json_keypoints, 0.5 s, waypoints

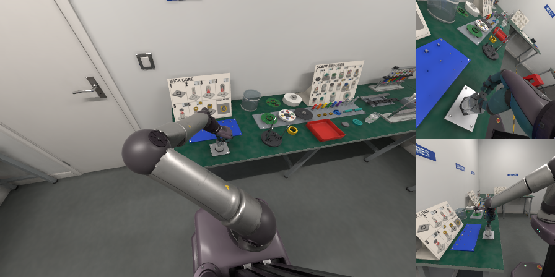R 492 -16 878, 2 -1 -100, 5 -100 1, 17, tips 16 31 124, 24 65 126, 6 63 125, -10 41 60, -21 40 54. Base. Head -9 52. Camera 17 144 1517, 61 -9 -78, -15 -99 0
{"arm": {"points": [490.1, -14.7, 998.4, 491.1, 2.2, 878.1, 493.0, -34.9, 878.7], "thumb": [16.2, 31.4, 124.1], "index": [23.7, 64.5, 125.8], "middle": [6.0, 62.8, 125.3], "ring": [-10.0, 40.9, 59.8], "little": [-21.2, 40.5, 54.3]}, "base": [0.0, 0.0, 0.000], "head": [-0.150, 0.901]}

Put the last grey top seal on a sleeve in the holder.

{"arm": {"points": [491.2, -14.8, 1010.5, 492.1, 4.4, 890.2, 494.3, -37.4, 890.8], "thumb": [14.9, 28.6, 124.2], "index": [23.5, 65.4, 125.8], "middle": [6.0, 64.4, 125.3], "ring": [-10.0, 40.9, 61.3], "little": [-21.2, 39.5, 57.3]}}
